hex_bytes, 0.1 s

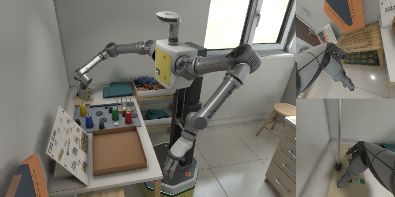R -600 884 1701, -47 88 2, 4 0 100, 70, tips 9 -7 134, 19 110 135, 6 47 86, -11 43 71. L 133 734 687, 0 100 0, 67 0 74, 104, tips 9 10 133, 25 -112 135, 6 -113 135, -11 -113 131. Base. Camera 948, 1 49 87, 100 -2 0

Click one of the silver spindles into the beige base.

8008008008008008004C68008008008008008007FF8087E5800800800800800800800800800000800800800800800800800800800800800800800800800
